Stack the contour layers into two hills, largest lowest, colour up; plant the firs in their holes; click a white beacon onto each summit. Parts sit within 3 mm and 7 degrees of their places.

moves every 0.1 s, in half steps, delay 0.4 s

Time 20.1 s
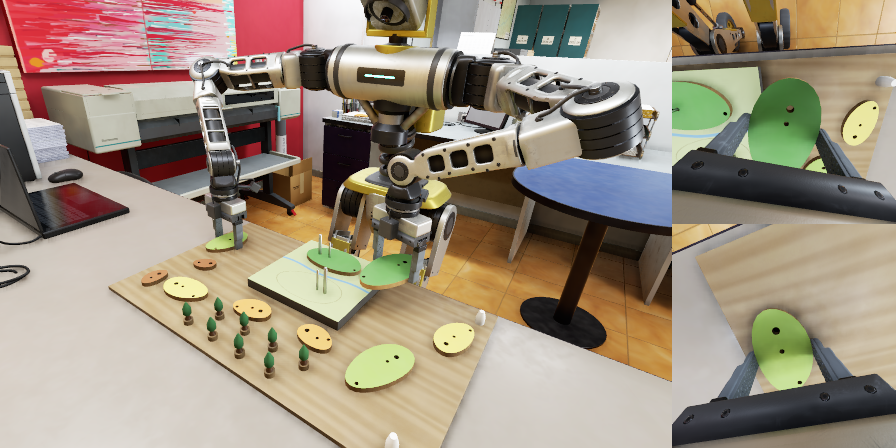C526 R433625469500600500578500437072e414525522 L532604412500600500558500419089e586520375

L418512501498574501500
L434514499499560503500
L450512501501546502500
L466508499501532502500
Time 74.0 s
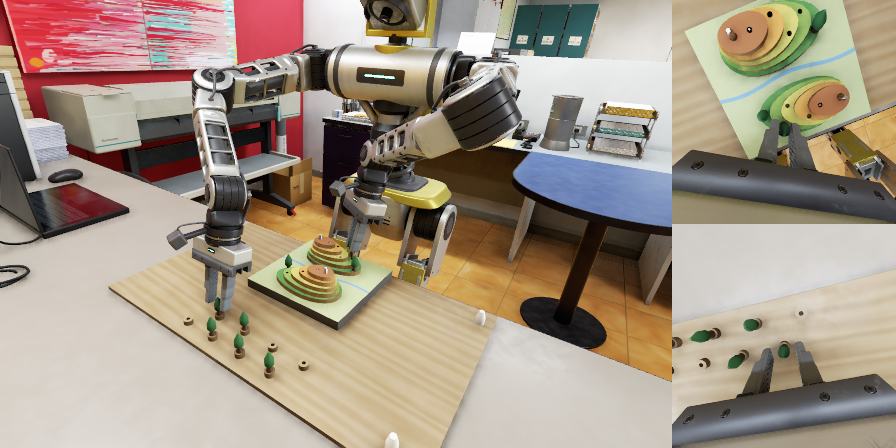C526 R447618394489598484418500557031e434529462 L513608435481598492464500593015e550522381

hold
L500500500
hold
hold
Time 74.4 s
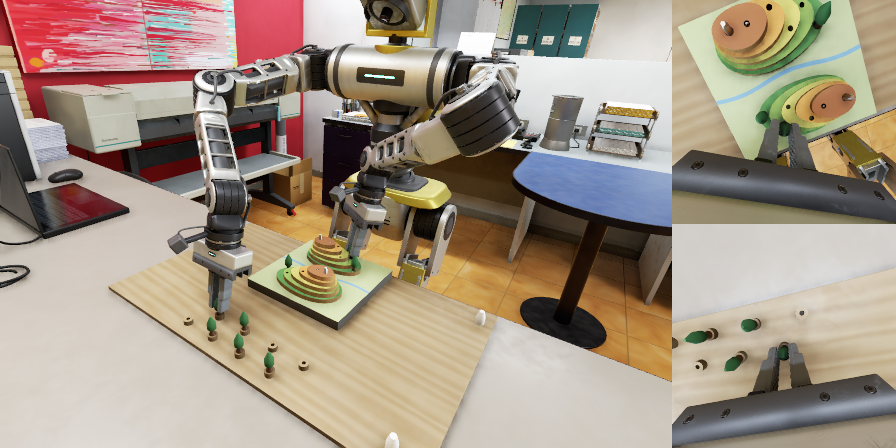C526 R447619394489598484418500557014e434529462 L513611435481598493464500593015e550524381

L500500500500500500510
L500500500500500500509
hold
hold
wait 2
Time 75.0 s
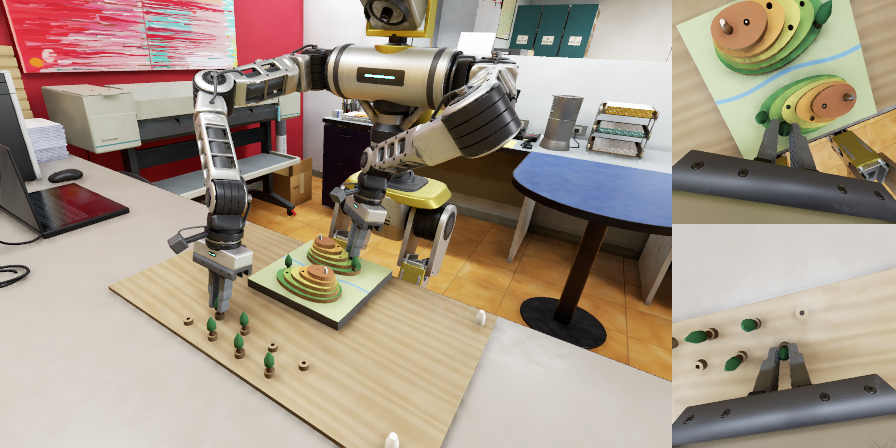C526 R447619394489598484418500557014e434529462 L513611435480598493464500593024e550524381

L500490500
L500474500
R500494500 L500444500e501452497
R500484500 L498410497
R498466501 L487418470499492498500
R499446503 L466464426499482498500
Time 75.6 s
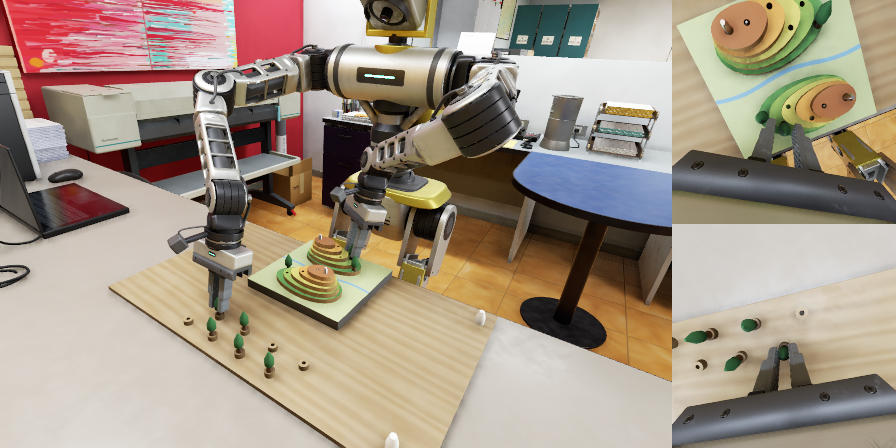C526 R447619394489598484418500557014e434529462 L513610435480598493464500593024e550524381

R492446527 L449504394502476499503
R478462566 L445522382502474499500
R473478599 L445528382500474500500
R481490613e449470581 L444530383500474500500
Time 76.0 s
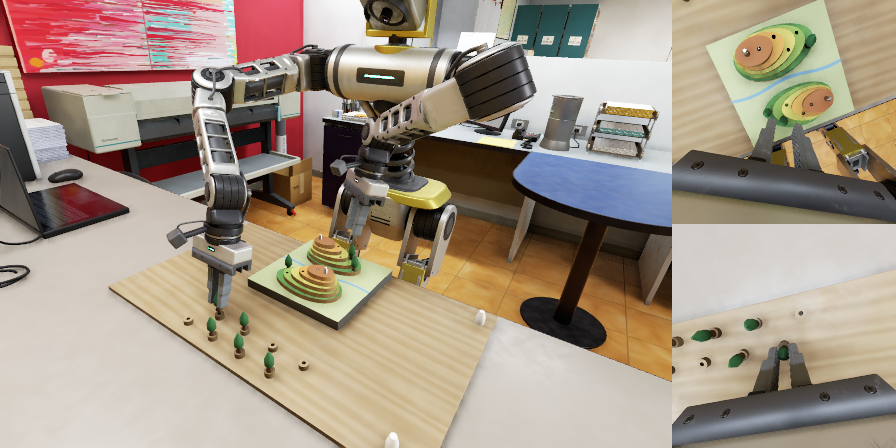C526 R447616394489598483418500557014e433527463 L512595433481598492462500592024e553510380

R515498596 L445530382500474500500
R565498559 L445530382499474498500
R600498526 L445532382499472498504
R613500502 L444530383498474501500
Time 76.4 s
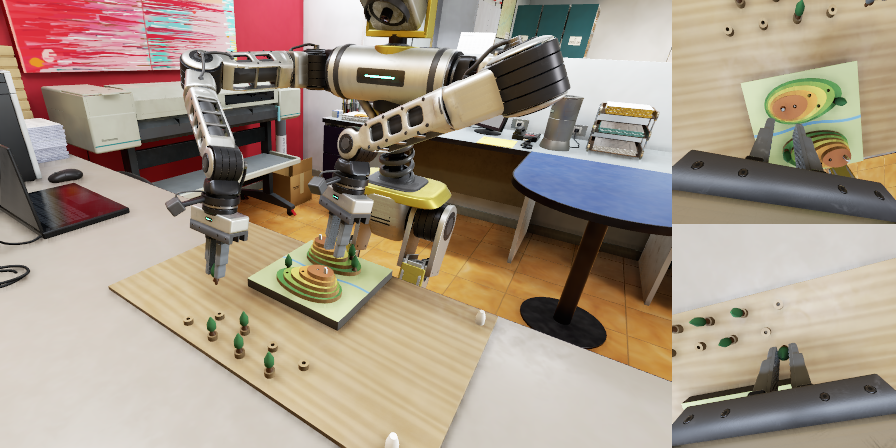C526 R443606406489598483418500557014e424519474 L500598409483598490445500584027e561510377

R606500492 L449528392498476501500
R590500489 L455524407498478501500
R568500492 L464518430497484502500
R544500497 L477512455497490502500
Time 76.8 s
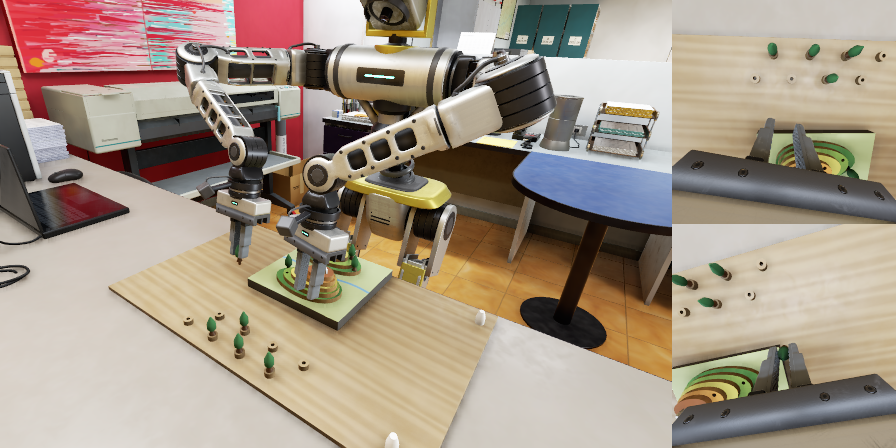C526 R455606421489598483418500557014e421516478 L488604383487598487429500571030e558516378

R523498499 L487506477
L495502493500498500500
hold
hold
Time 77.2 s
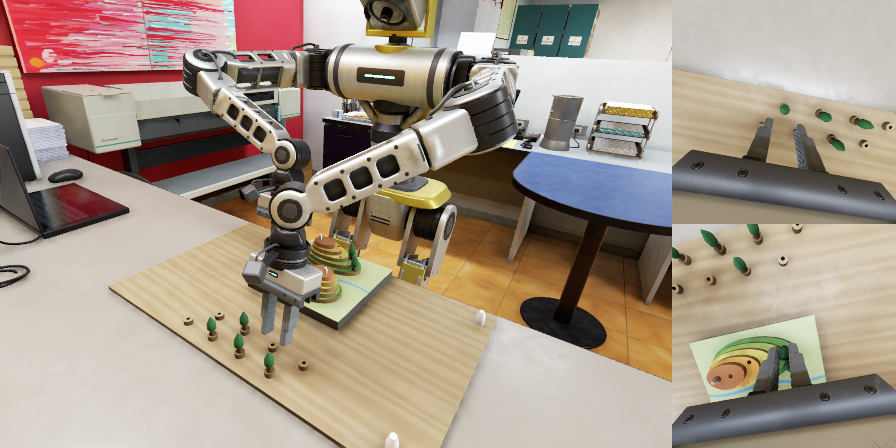C526 R475606419488598484418500557014e429519466 L479610362489598484419500558031e549524381

hold
hold
R499506498 L497520499
R499510498 L497540499
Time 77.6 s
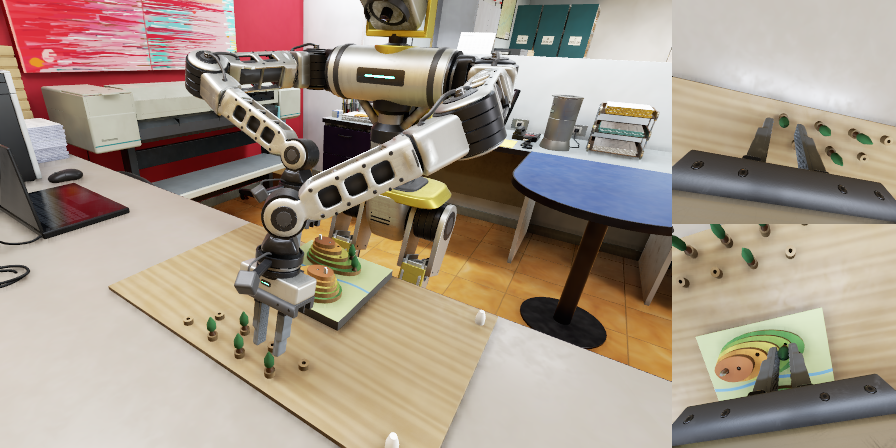C526 R478605419489598484418500557014e430520465 L477610359489598484417500556031e547526382

R500514500 L498544501
R500514500 L500534500
R500514500 L501520502
R500514500 L500508500498500501477
R500512500 L500502500
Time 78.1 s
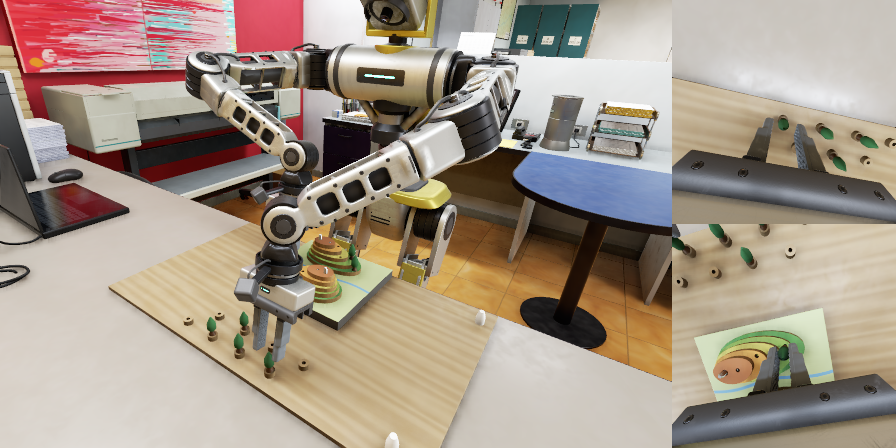C526 R477606419489598484418500557014e430520464 L477615359489598484417500556031e546529384

R500510500
hold
hold
hold
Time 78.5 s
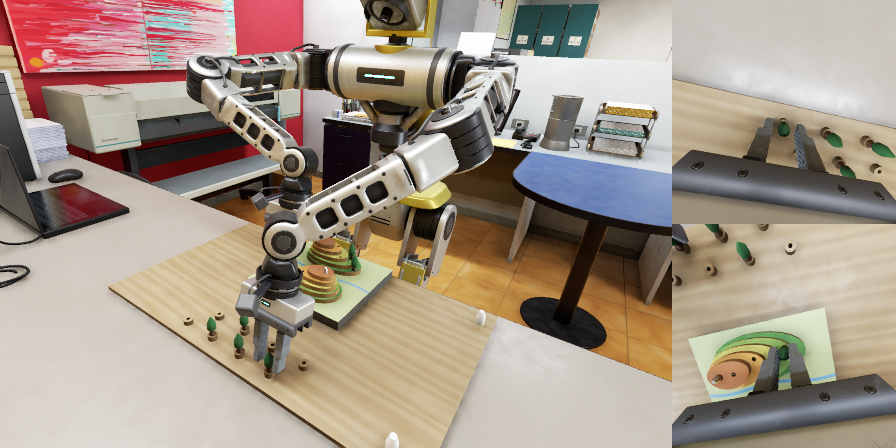C526 R477610419489598484418500557014e431522464 L477619359489598483417500556019e545532385

R500500500501500502511
hold
hold
hold
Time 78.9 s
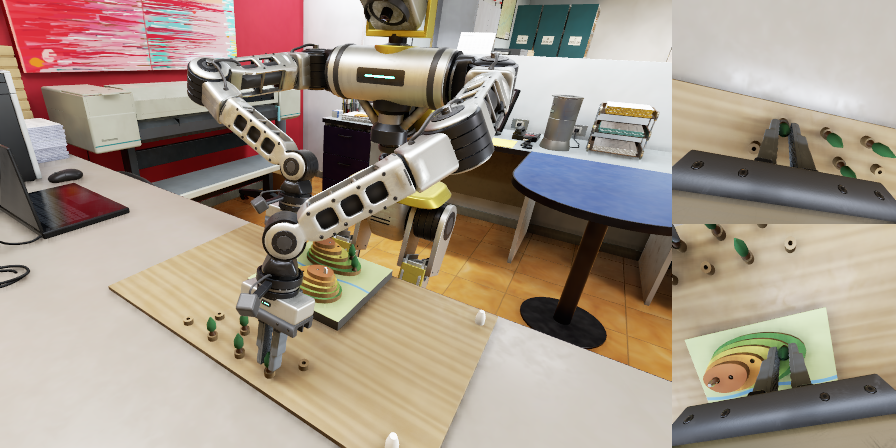C526 R477611419489598484418500557014e431523464 L477619359488598483417500556014e545532385

L500494500
L500482500
R500492500 L501464502
R500474500 L503442505e514454485
R500446500 L519436521
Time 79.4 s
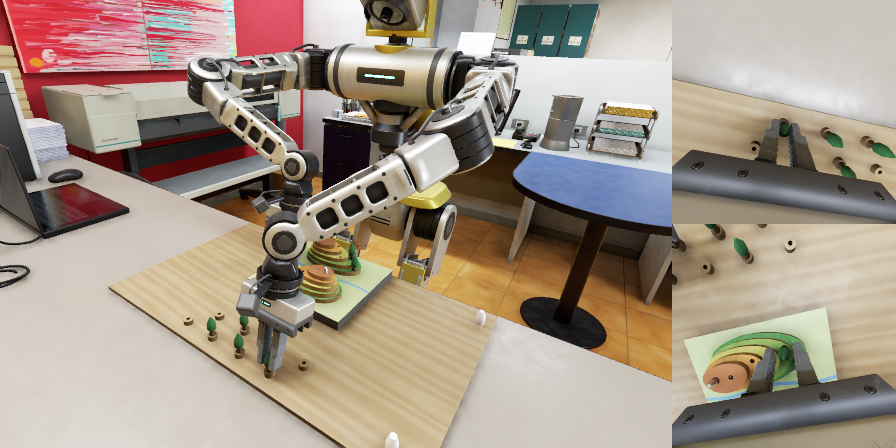C526 R477611419488598484418499557025e431523464 L477619359488598483417500556014e545532385

R500418500 L549448549
R480418499500500500503 L569462572
R432456496e467464547 L577468583
R391498490e460484559 L577472590
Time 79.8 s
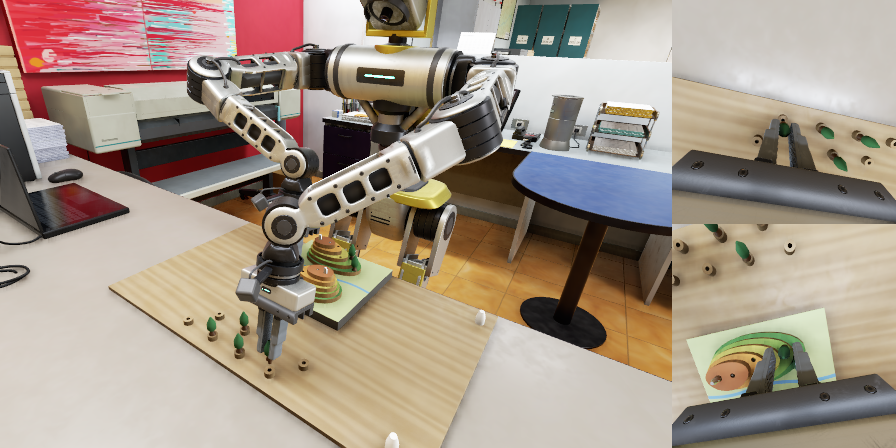C526 R477608419488598484418499557025e431522464 L477612360488598483417500556014e547526383

R374522487 L568472599
R383532471 L557472607
R406542441 L544474613
R439544411 L529474616
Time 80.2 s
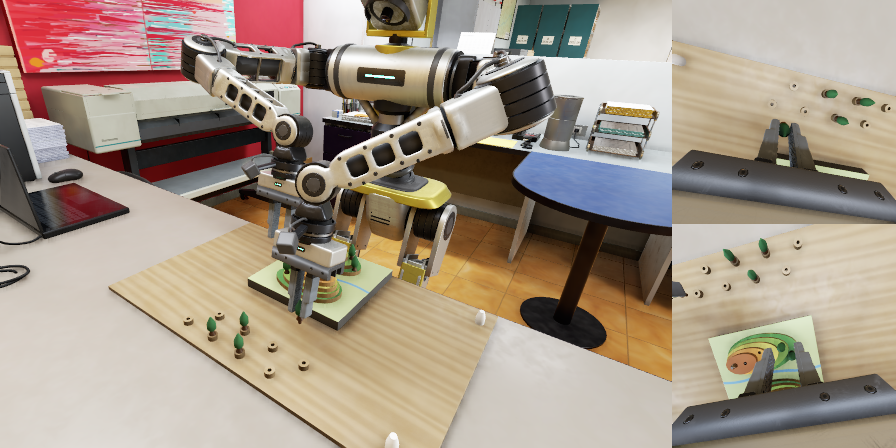C526 R468594418488598484418499557028e424512473 L493601376488598483417500556014e564512377

R482540389 L517474620e450486512
R513534384498500501503 L510480620e432490518
R526528397 L507492619
R527520416 L505514606
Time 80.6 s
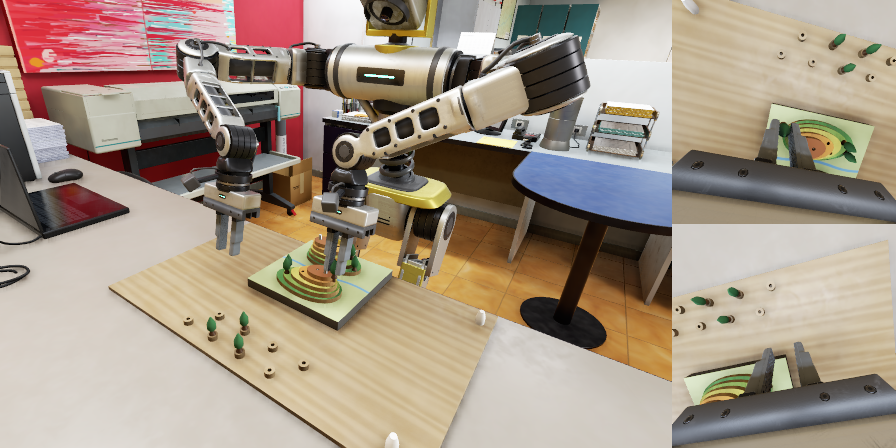C526 R446600411489598484418500557028e422515477 L503596396488598483417500556014e566508376

R521514442 L503544571
R513508466 L502558538
R507504485 L500548514
L499528503
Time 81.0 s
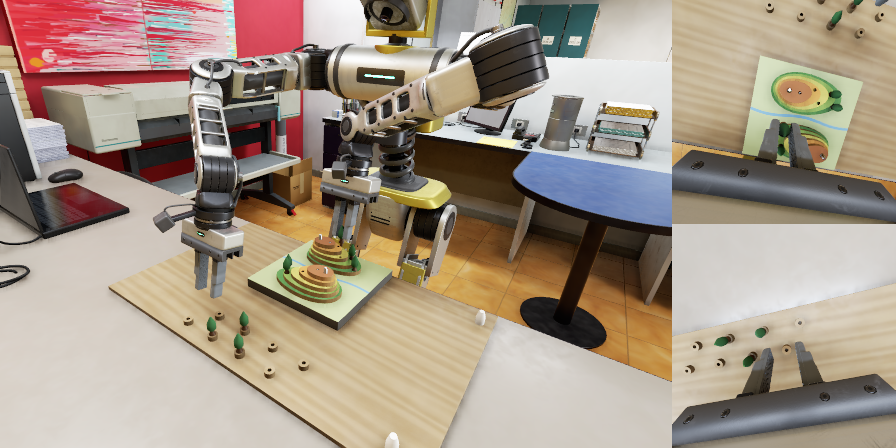C526 R445608388488598484418499557031e435525460 L506591422488598483417500556014e552507380

L500512500
hold
hold
hold
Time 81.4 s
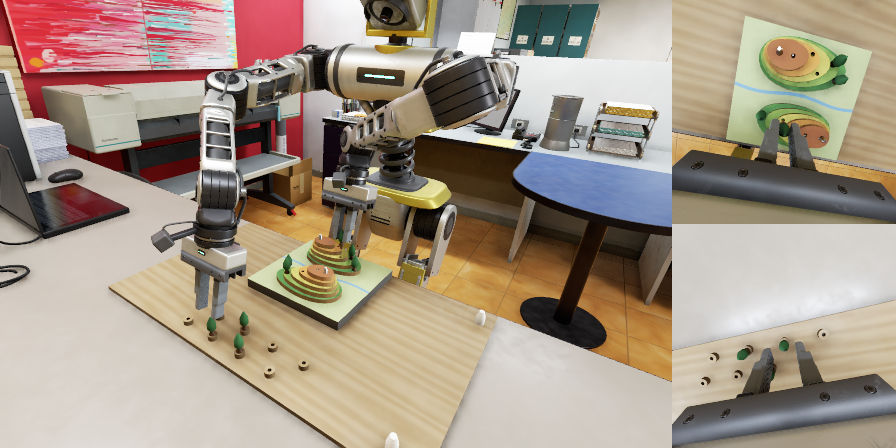C526 R448610379488598484418499557031e443529454 L506602433489598483417500556014e542517384

hold
R500518500 L499504498
R500538500 L499510498
R500544500 L500512500
R500536500 L500512500
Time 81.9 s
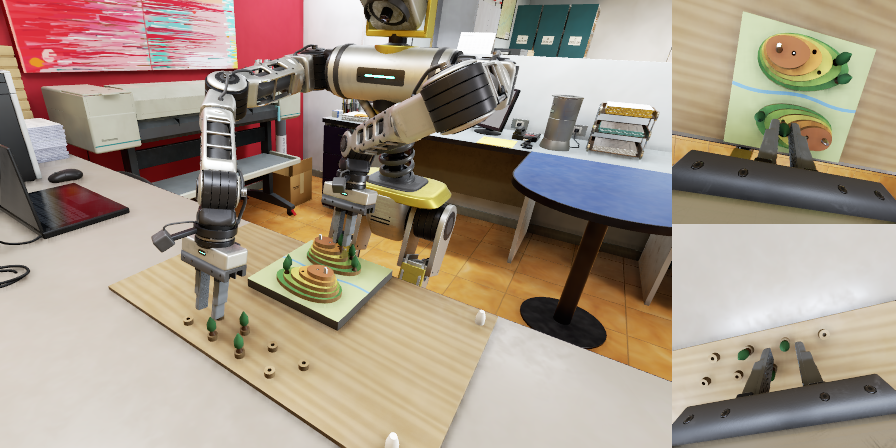C526 R448610379488598484418499557031e443529454 L506603433488598483417500556014e542518384

R500520500 L500514500
R500506500500500500476 L501514502
L500512500
L500510500
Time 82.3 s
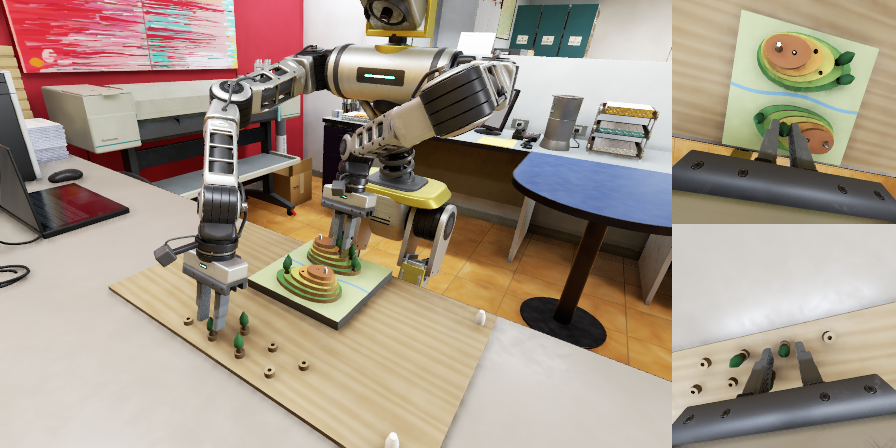C526 R448619379488598484418500557031e446534453 L506605432488598483417500556014e542519384

L500506500
hold
hold
L500500500500500500510
